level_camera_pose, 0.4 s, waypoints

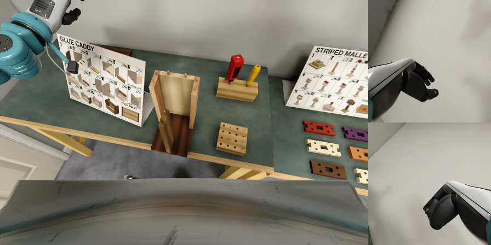R 299 118 485, -27 77 58, -32 -64 70, 0, tips 21 44 80, 18 46 124, 6 44 74. L -281 227 474, -4 46 89, -43 79 -43, 21, tips 15 -29 124, 21 -65 126, 4 -65 126. Base. Head 0 62. Camera 1478, 0 88 47, 100 0 0
R575529371473577558468436570000t500500500i500500500m500500500 L430557369496546589457579457021t500500500i500500500m500500500 B500500500 E500500

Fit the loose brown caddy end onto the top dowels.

Ri500502500 L418560374471562573462563432021
